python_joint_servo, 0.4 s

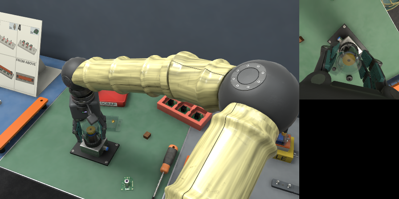R joints 117 31 57 103 -70 -67 46, 734 -79 912, 0 0 -100, -27 96 0, 60. Torso joints 575. Camera 156 -339 1613, 72 9 -68, 12 -99 -1
arm.servo_j([2.040, 0.533, 0.988, 1.801, -1.225, -1.177, 0.802])
arm.gripper.move(0.060)
torso.move(0.575)

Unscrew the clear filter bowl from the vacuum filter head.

arm.servo_j([2.108, 0.489, 0.891, 1.803, -1.158, -1.104, 1.642])
